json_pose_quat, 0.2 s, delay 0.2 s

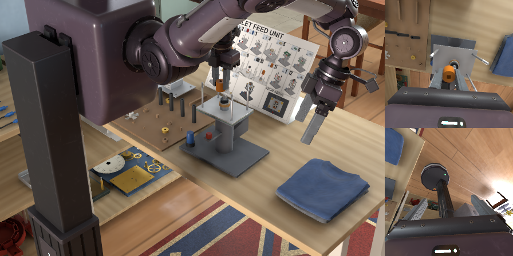R 271 -440 1210, -36 17 -92, -73 -67 16, 110. L 535 62 1018, 0 0 -100, 12 -99 0, 28. Base. Camera -638 -1048 1914, 57 61 -55, 72 -69 -1
{"right": {"position": [0.271, -0.440, 1.210], "rotation": [0.003, -0.890, 0.408, 0.205], "gripper": 0.110}, "left": {"position": [0.535, 0.062, 1.018], "rotation": [0.001, 0.998, 0.060, -0.001], "gripper": 0.028}, "base": [0.000, 0.000, 0.000]}

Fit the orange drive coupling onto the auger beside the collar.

{"right": {"position": [0.271, -0.439, 1.208]}, "left": {"position": [0.539, 0.044, 1.017], "rotation": [0.001, 0.999, 0.035, 0.004], "gripper": 0.015}}
